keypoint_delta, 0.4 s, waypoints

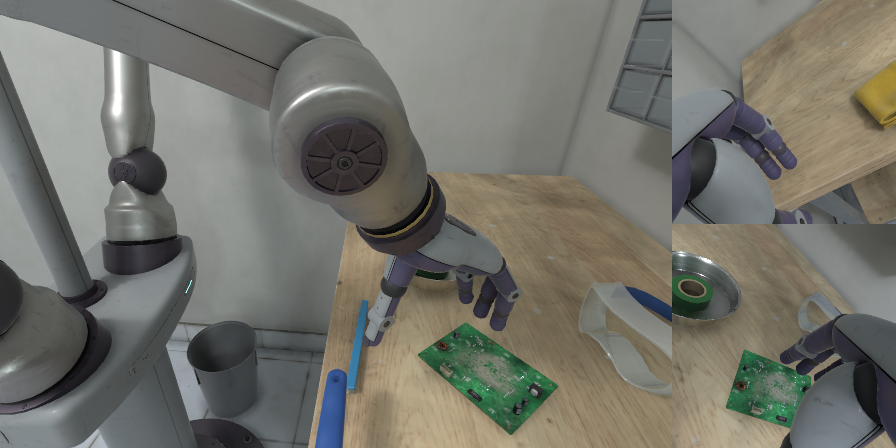R 94 264 288, -3 100 8, 92 0 40, 106, tips 16 -12 136, 28 115 137, 6 116 138, -18 116 134. L -25 202 890, 1 100 0, -100 1 0, 38, tips 17 -24 137, 25 -78 138, 6 -79 138, -14 -79 134. Camera 372, 0 47 88, 100 0 0

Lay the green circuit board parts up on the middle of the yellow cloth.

R575536512508502488486497527t500500500 L457480544504499499494500503t500500500i500500500m500500500r500500500
